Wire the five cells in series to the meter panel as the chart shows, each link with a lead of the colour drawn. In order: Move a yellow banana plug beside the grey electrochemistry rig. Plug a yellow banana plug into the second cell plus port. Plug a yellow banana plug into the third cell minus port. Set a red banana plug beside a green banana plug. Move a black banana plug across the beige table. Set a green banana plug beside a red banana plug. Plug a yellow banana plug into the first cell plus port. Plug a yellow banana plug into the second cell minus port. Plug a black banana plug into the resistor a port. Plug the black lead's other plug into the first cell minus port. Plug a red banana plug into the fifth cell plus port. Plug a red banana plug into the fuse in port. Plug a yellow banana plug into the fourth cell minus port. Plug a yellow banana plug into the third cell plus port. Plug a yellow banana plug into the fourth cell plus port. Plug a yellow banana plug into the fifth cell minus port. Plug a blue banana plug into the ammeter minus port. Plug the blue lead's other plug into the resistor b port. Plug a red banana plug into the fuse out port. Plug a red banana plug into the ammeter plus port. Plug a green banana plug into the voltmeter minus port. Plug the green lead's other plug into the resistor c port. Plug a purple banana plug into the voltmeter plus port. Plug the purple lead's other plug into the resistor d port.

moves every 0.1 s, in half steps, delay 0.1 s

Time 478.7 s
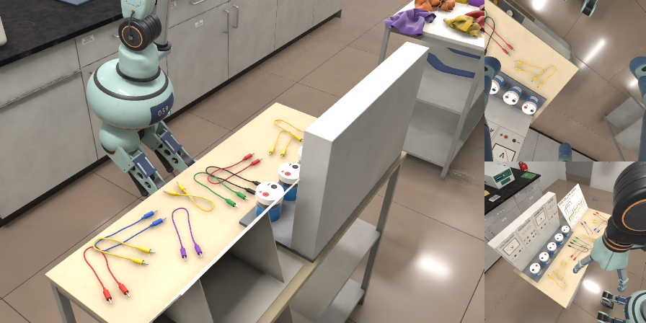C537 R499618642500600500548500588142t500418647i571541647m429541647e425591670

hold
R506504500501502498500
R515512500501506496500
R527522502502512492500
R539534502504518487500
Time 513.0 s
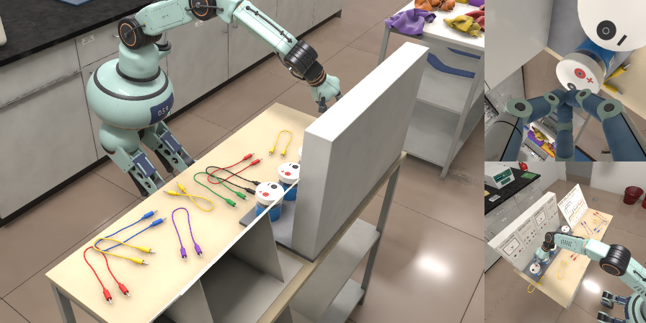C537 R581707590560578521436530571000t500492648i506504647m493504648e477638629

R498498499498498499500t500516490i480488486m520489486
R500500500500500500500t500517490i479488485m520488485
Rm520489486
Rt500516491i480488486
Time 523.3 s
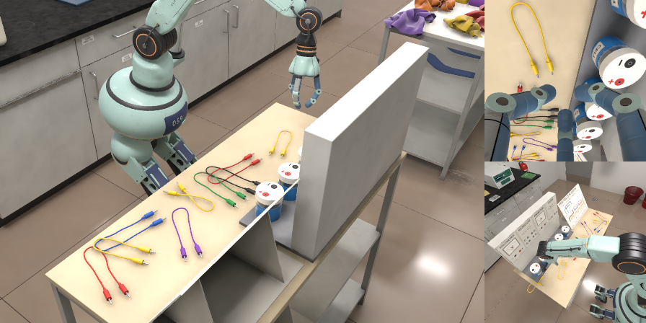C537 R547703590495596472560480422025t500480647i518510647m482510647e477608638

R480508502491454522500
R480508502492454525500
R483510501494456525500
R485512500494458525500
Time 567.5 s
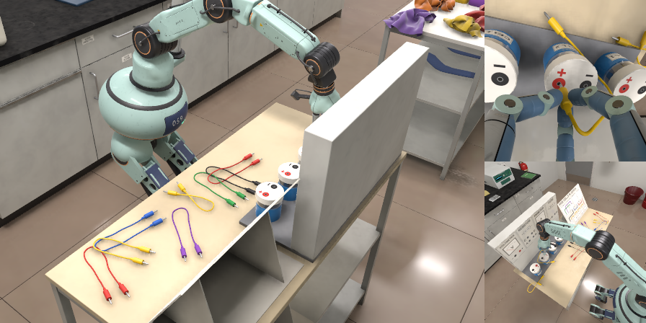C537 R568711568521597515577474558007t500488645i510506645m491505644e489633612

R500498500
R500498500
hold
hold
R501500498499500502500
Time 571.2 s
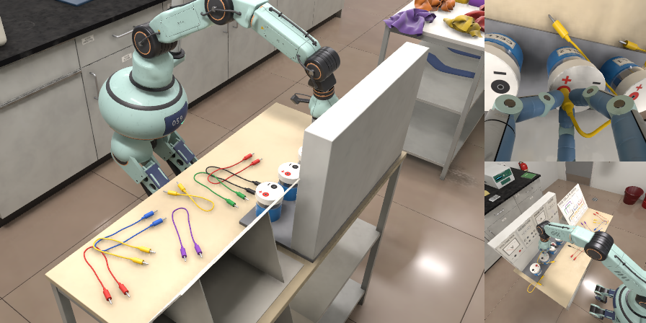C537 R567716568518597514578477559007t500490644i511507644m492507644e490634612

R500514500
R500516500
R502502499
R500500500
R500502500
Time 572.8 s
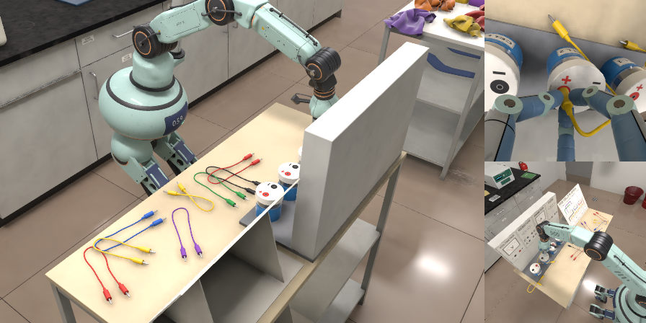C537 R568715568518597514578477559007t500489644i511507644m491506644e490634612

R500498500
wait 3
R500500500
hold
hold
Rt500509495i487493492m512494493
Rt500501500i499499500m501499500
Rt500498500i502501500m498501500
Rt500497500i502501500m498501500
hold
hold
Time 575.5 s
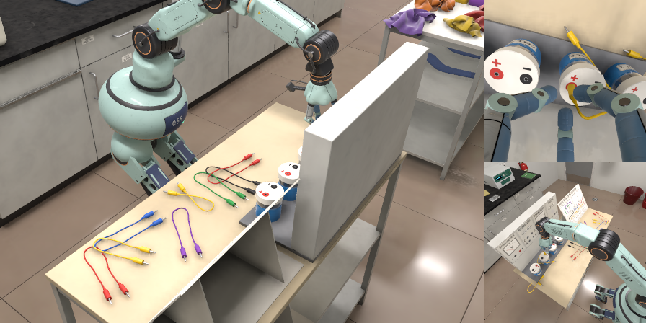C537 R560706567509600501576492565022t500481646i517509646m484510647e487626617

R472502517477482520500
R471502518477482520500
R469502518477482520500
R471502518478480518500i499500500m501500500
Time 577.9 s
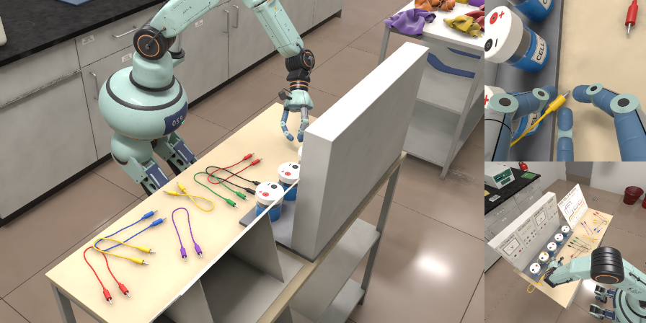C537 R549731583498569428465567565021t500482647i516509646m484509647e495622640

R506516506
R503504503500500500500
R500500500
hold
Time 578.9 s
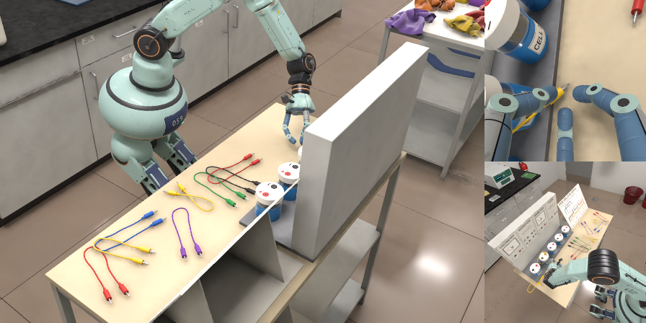C537 R550733583498569428465567565021t500482647i516509646m484509647e496624640

R508506494
R510506495
R508506494
R508504494499500502500
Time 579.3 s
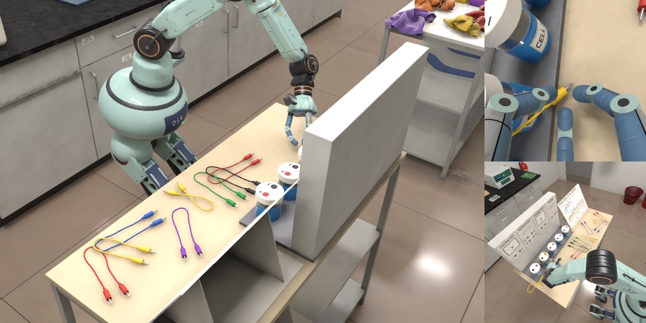C537 R552735582497570428464566566021t500482647i516509646m484509647e498626639

R508504494
R507506496
R507508496502500501500
R506508494
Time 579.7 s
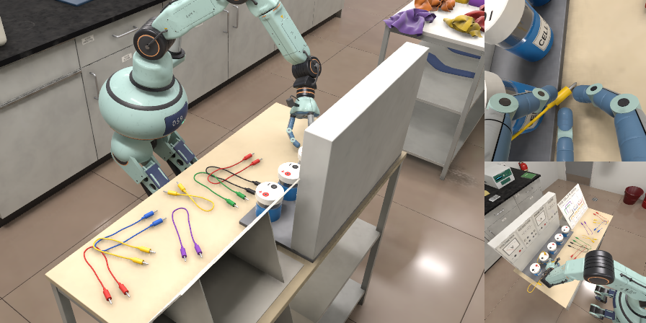C537 R554736581496570428464566566021t500482647i516509646m484509647e499628639

R505508491499500502500
R503508490
R502508492
R502506492
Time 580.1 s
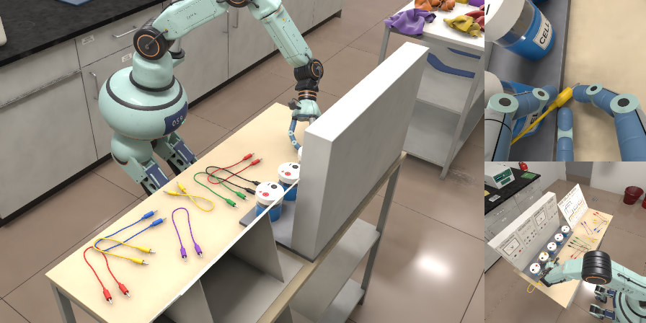C537 R554738579495570428463565566021t500482647i516509646m484509647e500630638

R500506492
R500506492
R502506494
R504506495
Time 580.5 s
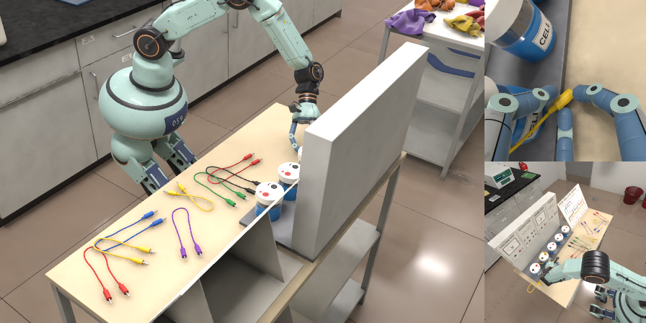C537 R555739578495570428463565566021t500482647i516509646m484509647e501631637

R504504495
R500500500
Rt500499500
hold
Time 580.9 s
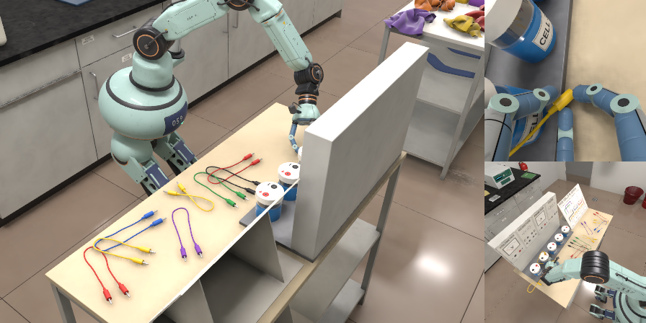C537 R555739577496569428463566566020t500482647i516509646m484509647e501631637

Rt500499500
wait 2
Rt500498500
R501502498
R499504498
R499504496
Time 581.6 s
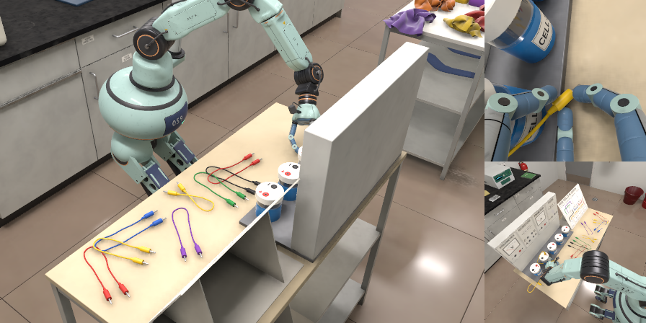C537 R555740577496569428463566566021t500481646i516509646m484509647e501631637

R499504496
hold
hold
R501502496t500502500
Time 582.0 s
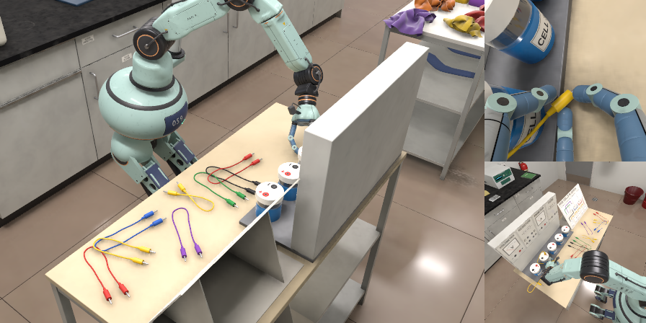C537 R554740577496569428463566566021t500481646i516509646m484509646e501631636

R504504495t500503499i496498498m504498498
Rt500506497i492495496m509495496
Rt500508497i489494495m511494495
R503502497
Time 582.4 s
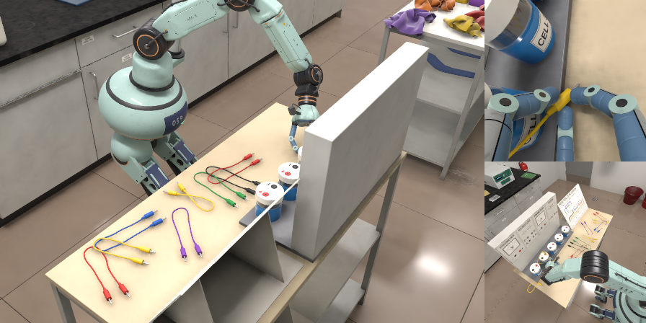C537 R555740577496569428464566566010t500485645i510505643m489507644e501632636

Rm506495497
Ri497498499m505493497
Rt500505497
hold
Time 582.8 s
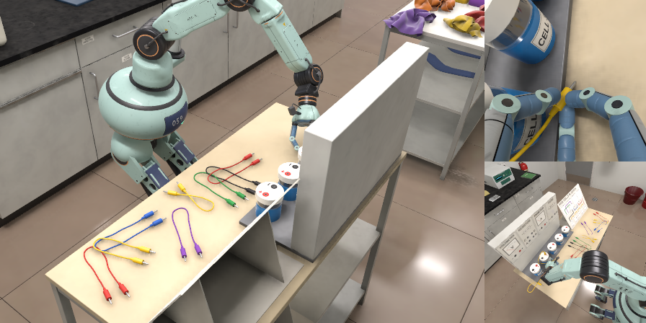C537 R555740576496569428464566566007t500486645i508504643m491508645e501632636

hold
R501500502i497499499m504492497
R499496510501498502500
R487488515503496503500
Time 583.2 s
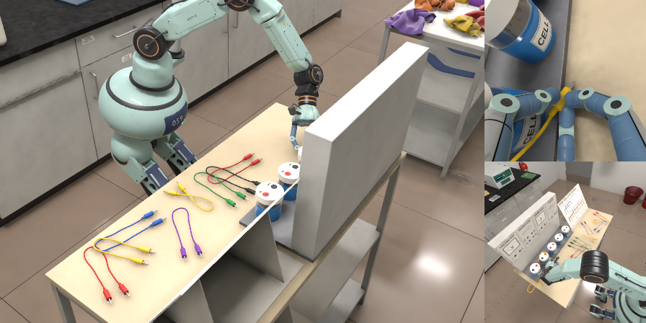C537 R555740577496570428463565566007t500485645i507504643m490507645e501631637

R477482514504496501500i501500501m503493497
R478474510509492492500t500504499i503501502m501494498
R483472507513488485500i504501502
R483470501513488483500t500505498i502501500m502493497
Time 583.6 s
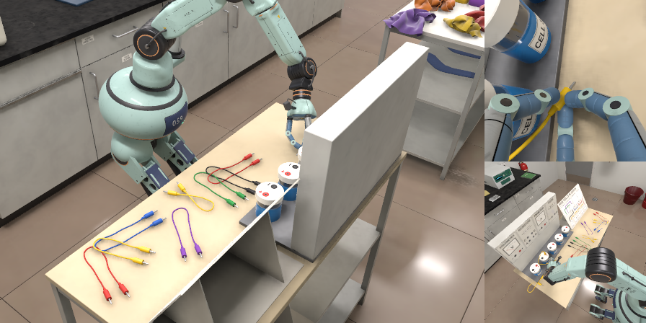C537 R551735580504574432462564567009t500485646i508504644m489506645e494622637

R484470497514490481500t500503499i501501500m501498499
R485470495515490479500
R484470491517492480500t500502499
R485470489517492480500t500503499m503497499
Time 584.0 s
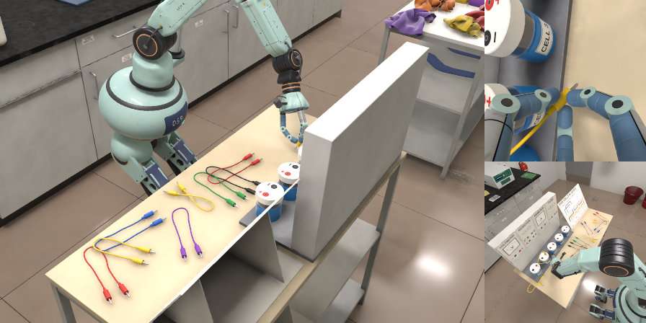C537 R548729579520579441466562571010t500485646i509505644m488507645e483613636

R485468487517492480500
R487468488515494479500
R488468486515494479500
R488466484517492480500
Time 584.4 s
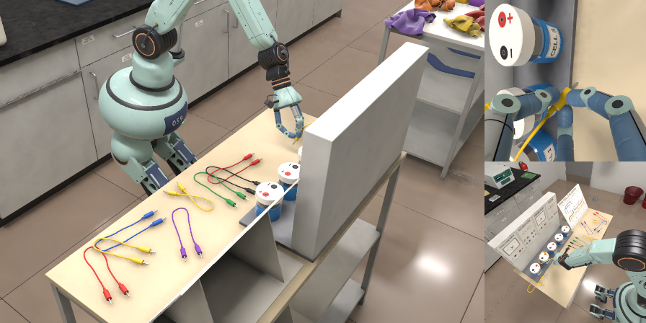C537 R545722577535580452472558576010t500485646i509505644m488507646e473606635

R488466484516492482500
R490474486513494485500
R493480489510496488500
R500480487507498490500
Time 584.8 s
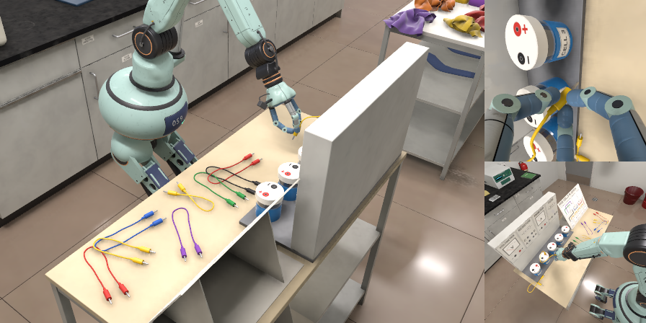C537 R544716574546580461475554580010t500485646i509505644m488507646e467603634

R500480487507498490500
R496482486511496491500
R493482481516492490500
R497480476520490489500
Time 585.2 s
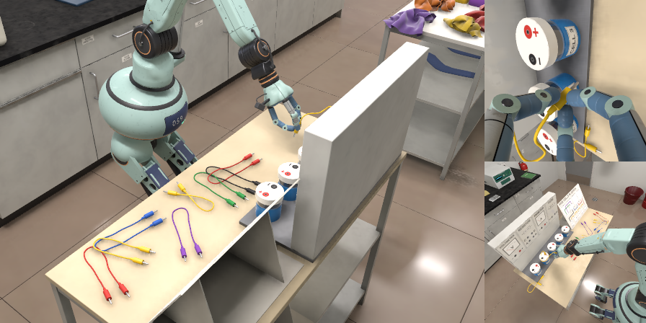C537 R543712571553579469476549584010t500485646i509505644m488507646e464602633

R504480472521490487500
R512484468521488487500
R517488463521486487500
R522492463520484489500
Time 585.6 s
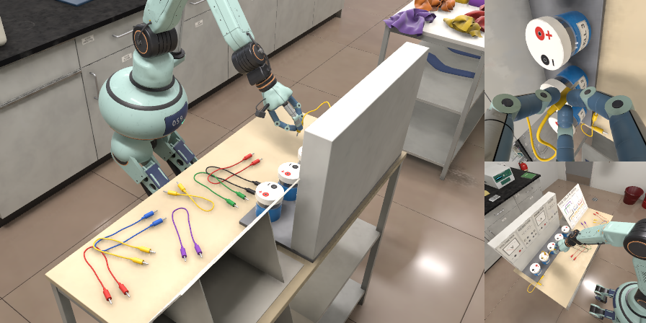C537 R545708565562577487472538588010t500485646i509505644m488507646e464605626

R526496462517482491500
R526500464517482493500
R523502467518482495500
R521506471513484498500
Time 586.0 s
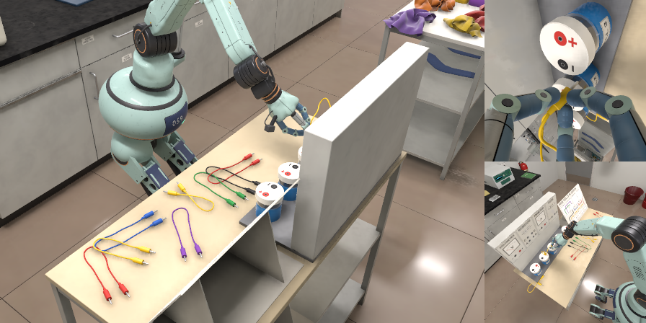C537 R551708558567574506462528588010t500485646i509505644m488507646e468613615

R522512469507490498500t500503499i499499500m503495498
R520512475503494497500
R515510484
R509506492
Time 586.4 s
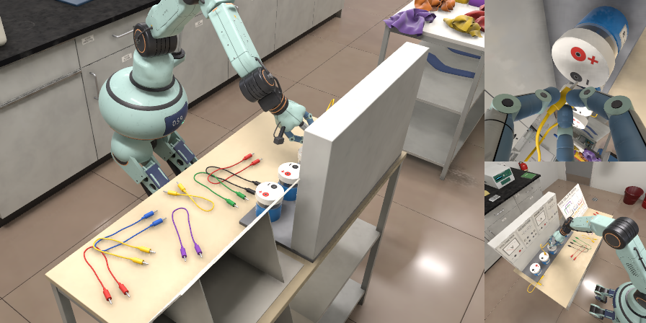C537 R555710553567573512457525587009t500485646i509505644m489506646e471620608

R504502499
hold
R500500500498500499500
hold
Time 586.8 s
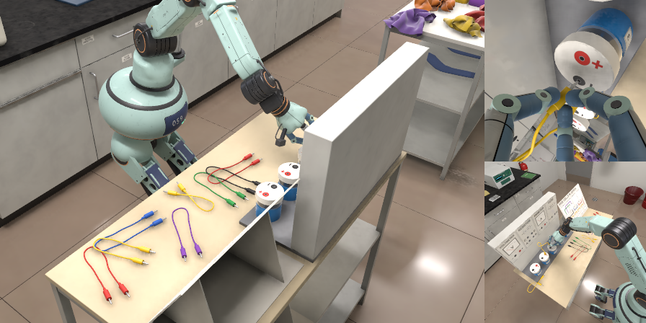C537 R555711553567573512457525587009t500485646i508504644m489506646e472620608

hold
R500500500501500498500
R498500501499500496500
R497502503498500491500
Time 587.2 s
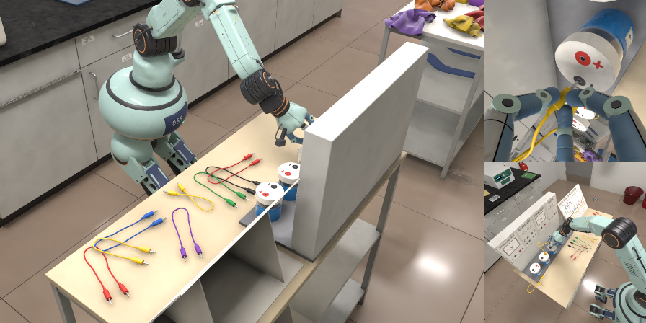C537 R555711553568572511458526587009t500485646i508504644m489506646e471620608

R497502503499500489500
R496502501500500487500
R496502501500500485500
R498504501500500485500
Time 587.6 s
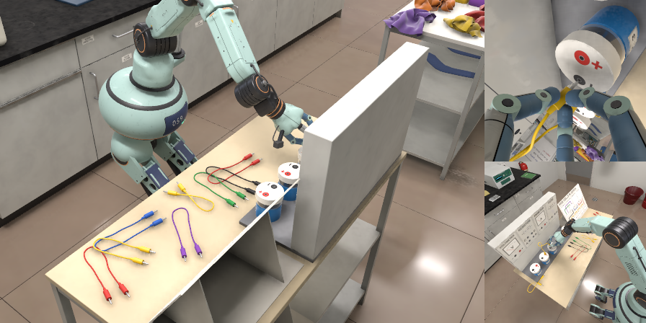C537 R555711553575566511460531586009t500485646i508504644m489506646e470620607

R498502501500500487500
R498502501498500491500
R498502501498500493500
hold
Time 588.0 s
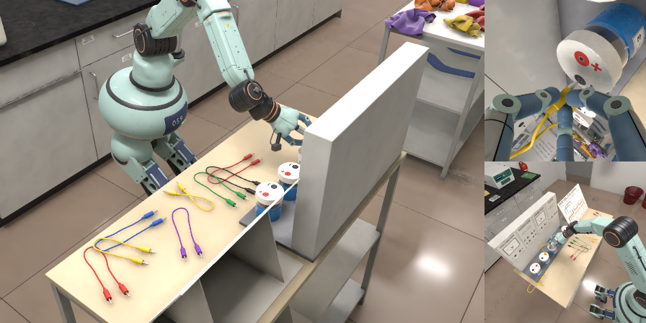C537 R554711554579560510463535586009t500485646i508504644m489506646e470620606

R500500500
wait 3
R500502500
R502504501
R502504501
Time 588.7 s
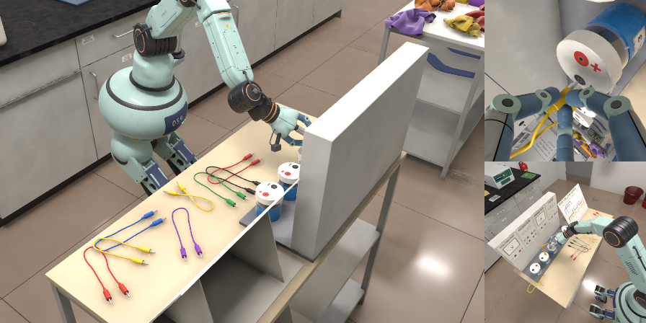C537 R554712554580560510463535586009t500485646i508504644m489506646e470620606

R502504501
R499506502
R499506502
R500504500
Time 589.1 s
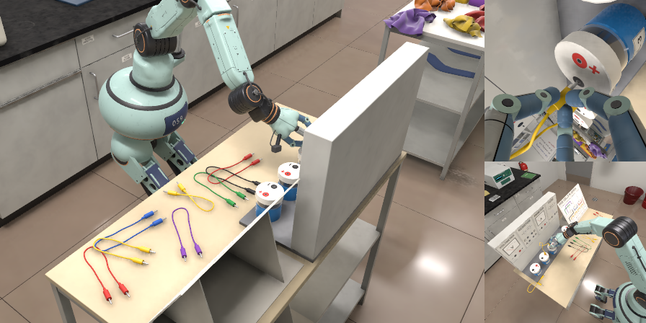C537 R555713554580560510463535586009t500485646i508504644m489506646e470621606

R500504500
R500506500m504495497
R502508501t500505498i498499499m505495496
R502508501m506495496
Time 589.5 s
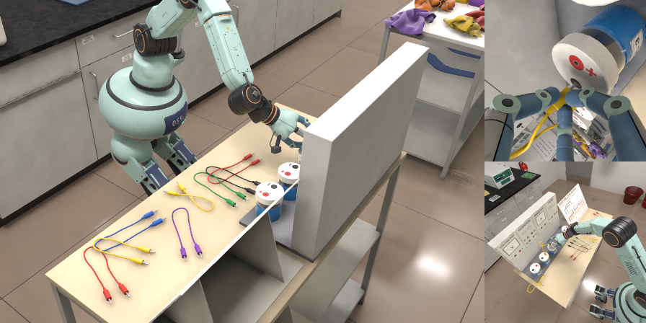C537 R555713554580560510463535586009t500485646i508504644m488506646e470621606

R500506500i497499499
R500504500i499500500m503496498
Rt500505498i498500500m504496498
Ri498499499m505495497
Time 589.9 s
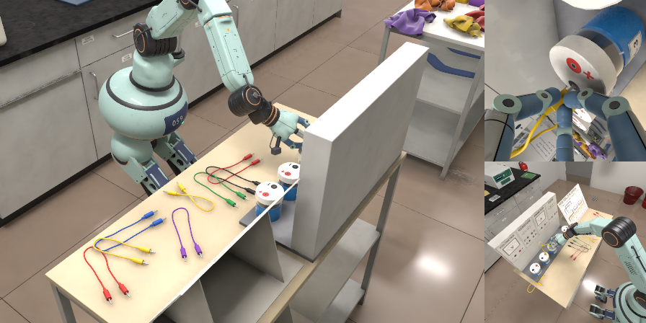C537 R555714554580560510463535586005t500486646i506503643m490505645e471622605

Rt500506497i497498498m507495496
Ri498498498
R502498499501500504500t500506497m508494496
R502496499499500510500t500504498i498499499m506495497
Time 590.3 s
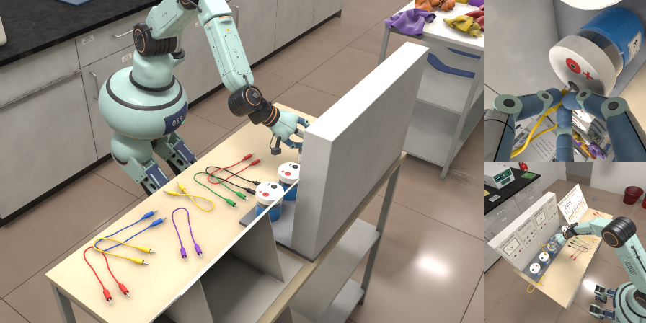C537 R555714554579560510463535586003t500487645i504502642m490505645e471622605

R504492501497500516500t500501500i499500500m502498499
R504488501497500522500t500498501i501501501m499500500
R506488500496500526500t500496501i504502501m496501500
R506488500496500528500t500496500i504503501m496501500
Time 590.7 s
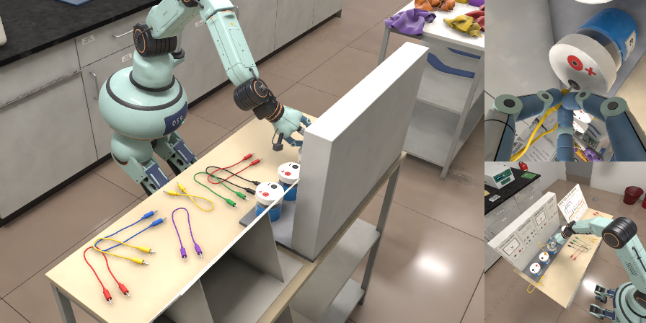C537 R555713554571570510458530586004t500487645i505502642m490506645e472620608

R508492500496500528500i503502500
R507494498496500528500t500498500
R506496500495500530500t500499500m498500500
R506498500495500530500
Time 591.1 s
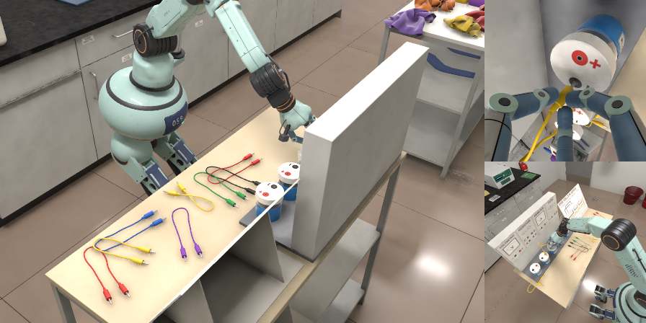C537 R556712554555583507452524585011t500483646i508505642m487507645e475620611

R508500500496500526500
R509500498497502524500t500501500
R506498500498502520500
R504498499498500514500m501500500
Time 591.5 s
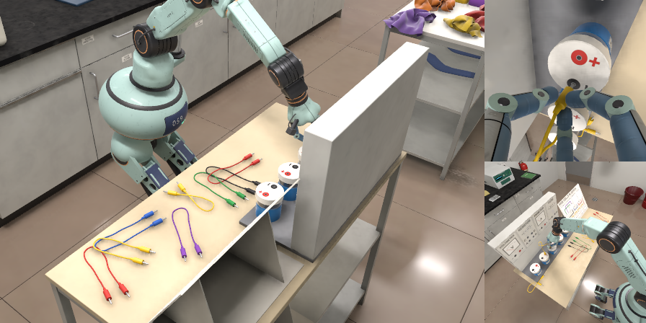C537 R557712554537593505449516585012t500483645i508505642m485507645e479624611

hold
hold
hold
Ri504503503
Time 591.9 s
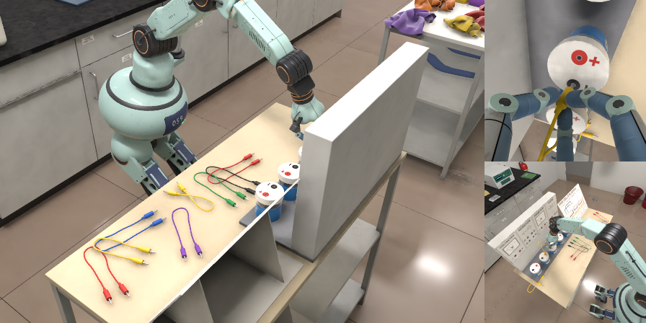C537 R557712553534594504448515584012t500484645i508505643m486508645e480624611

Rt500504499i499500501m506497498
R500502500t500509496i493496496m512494494
Rt500511495i488493493m514492492
Rt500514492i484490488m518490488
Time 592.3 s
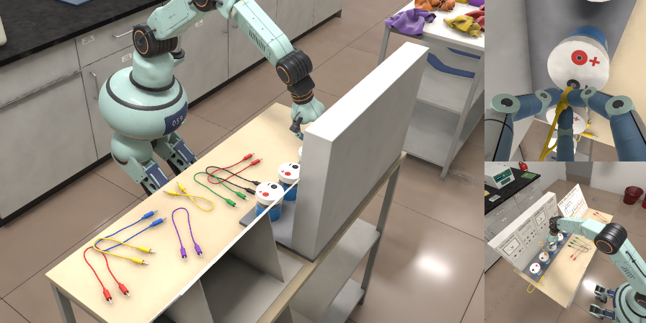C537 R557712553534594504448515584009t500486645i509505644m489507644e480624611

R498500499i484491489
Rt500513493m517489489
Rt500509495i488493492m512491492
hold
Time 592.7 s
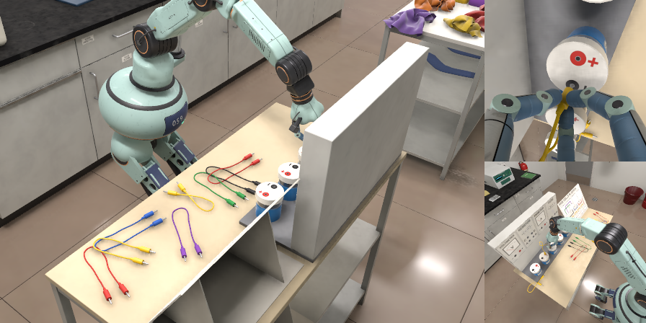C537 R557712553534594504448515584008t500487644i509505643m490507644e480624611

hold
hold
hold
R502504501
R502506501
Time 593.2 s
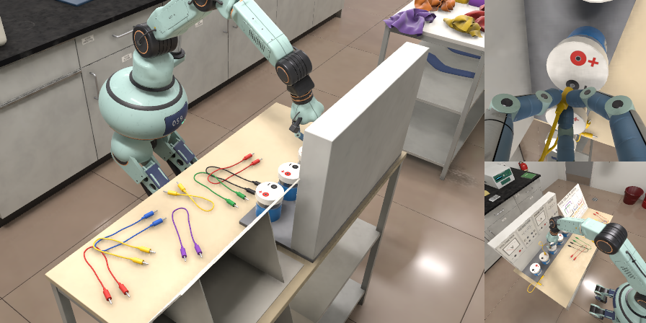C537 R557712553534594504448515584008t500487644i509505643m489507644e480624611

R500508500t500511494i487493492m513490491
R500510500t500513493i485492490m516489489
R502510501t500515492i483491488m518488487
R502512501t500516491i482490487m519488486
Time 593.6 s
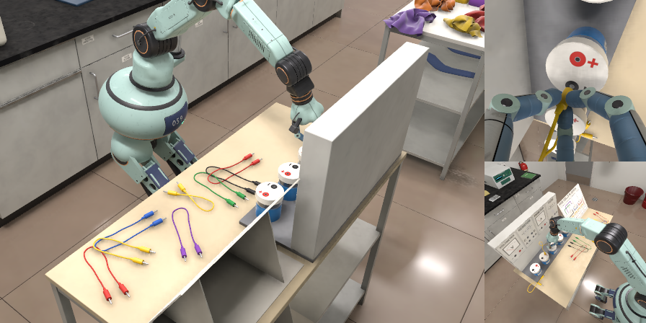C537 R557712553534594504448515584008t500487644i508505643m489506644e480624611

R502514501
R500512500m519487486
R502512501
R502514501
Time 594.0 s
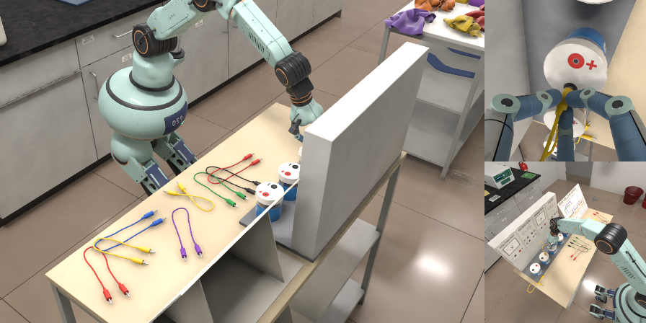C537 R557713554534594504448515584007t500487644i508505643m489506644e480624611

R502514501
R504516501
R504516501
R502502499
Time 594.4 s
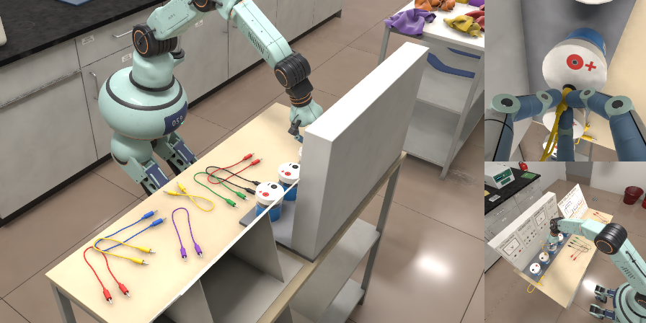C537 R557714554534594504448515584007t500487644i508505643m489506644e480625610

hold
hold
R502500501
hold
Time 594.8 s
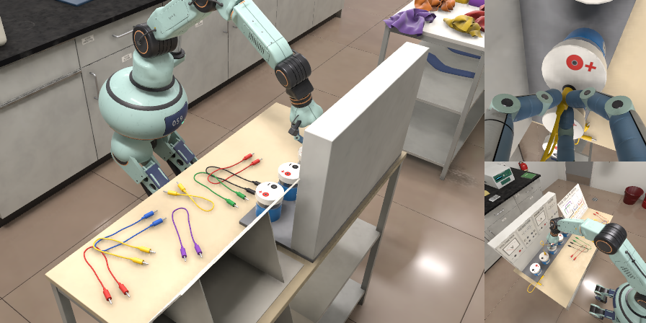C537 R557714554534594504448515584007t500487644i508505643m490507644e480625610

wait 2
R504500501
R506502502
R506504502
R506506500
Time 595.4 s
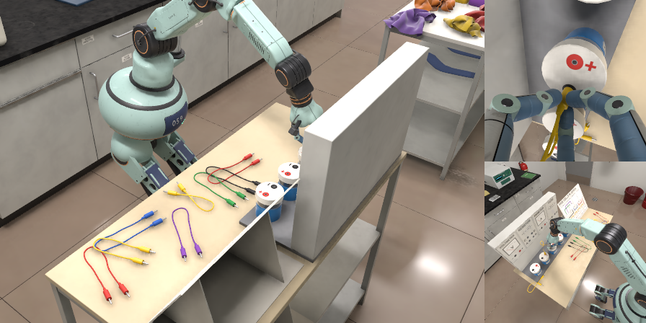C537 R557714554533594504448515584007t500487644i508505643m490507644e480625611

R506508500i482491488m518485486
R504510499
R504512499
R504514499
R504516499
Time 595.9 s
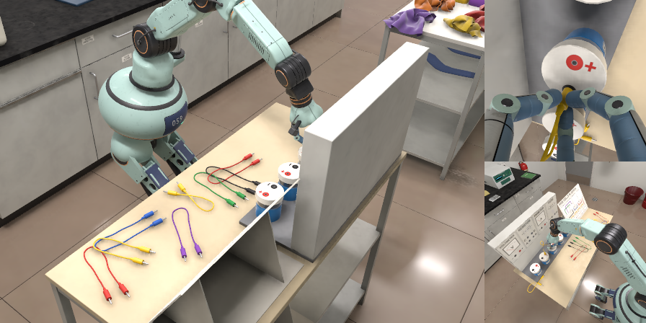C537 R557715554534594504448515584007t500487644i508505643m489506644e480625610

R506516502
R506514502
R506516502
hold
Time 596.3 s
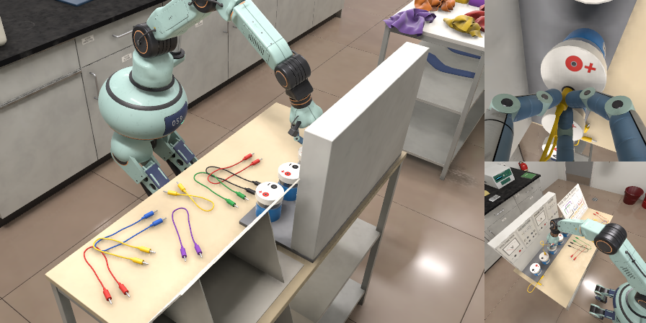C537 R557715554534594504448515584007t500487644i508505642m489506644e480625610

hold
R504514499
R504510499
R502506499
R502504501
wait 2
R502502501
